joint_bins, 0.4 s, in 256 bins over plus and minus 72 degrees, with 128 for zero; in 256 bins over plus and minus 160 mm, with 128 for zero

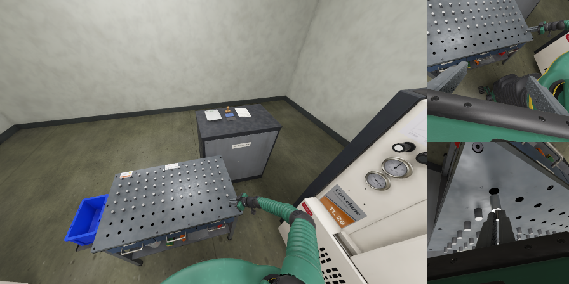R joints 55 112 47 64 -17 17 -97, 576 -257 864, 46 48 -75, -71 70 1, 7. L joints 59 -1 -31 126 28 85 51, 190 382 1393, 47 -43 -77, -52 -84 15, 110. Torso joints 930. Base. Head -12 42. Camera 123 -28 1924, 72 -15 -67, -21 -98 0

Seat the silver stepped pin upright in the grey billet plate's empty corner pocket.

128 134 130 121 127 130 124 0 128 128 128 128 128 128 128 255 128 128 128 128 128 128
